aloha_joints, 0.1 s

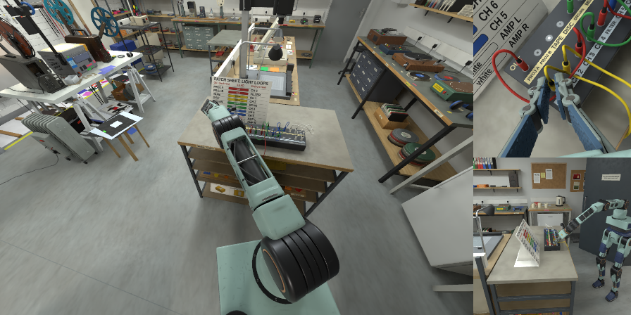R joints -15 80 -8 35 -37 61 95, 788 -18 944, 30 -58 -76, -89 -45 0, 10. Torso joints 461. Base. Camera -7 123 1593, 64 -10 -76, -16 -99 0
[-0.253, 1.389, -0.139, 0.615, -0.650, 1.057, 1.650, 0.08, 0.461, 0.000, 0.000, 0.000]

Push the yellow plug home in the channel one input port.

[-0.249, 1.383, -0.133, 0.618, -0.641, 1.058, 1.638, 0.00, 0.460, 0.000, 0.000, 0.000]
